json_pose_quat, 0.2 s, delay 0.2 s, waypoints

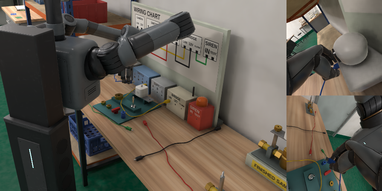R 328 -158 188, 0 0 -100, -98 -20 0, 10, tips 16 32 124, 25 58 125, 6 59 124, -14 43 56. L 710 82 61, 8 -6 -99, -56 -83 0, 25, tips 17 -26 123, 25 -68 125, 6 -67 124, -13 -40 66. Base. Camera -814 -731 747, 82 35 -45, 40 -92 2
{"right": {"position": [0.328, -0.158, 0.188], "rotation": [0.003, 0.775, -0.632, 0.000], "gripper": 0.010, "thumb": [0.016, 0.032, 0.124], "index": [0.025, 0.058, 0.125], "middle": [0.006, 0.059, 0.124], "ring": [-0.014, 0.043, 0.056]}, "left": {"position": [0.710, 0.082, 0.061], "rotation": [0.015, 0.954, -0.294, 0.049], "gripper": 0.025, "thumb": [0.017, -0.026, 0.123], "index": [0.025, -0.068, 0.125], "middle": [0.006, -0.067, 0.124], "ring": [-0.013, -0.040, 0.066]}, "base": [0.000, 0.000, 0.000]}

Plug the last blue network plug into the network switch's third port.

{"right": {"position": [0.328, -0.159, 0.189], "gripper": 0.000, "thumb": [0.019, 0.051, 0.118], "index": [0.024, 0.048, 0.121], "middle": [0.006, 0.052, 0.121], "ring": [-0.013, 0.042, 0.057]}, "left": {"position": [0.709, 0.081, 0.061], "rotation": [0.011, 0.956, -0.288, 0.052], "gripper": 0.012, "thumb": [0.017, -0.032, 0.123], "index": [0.025, -0.059, 0.125], "middle": [0.006, -0.060, 0.124]}}
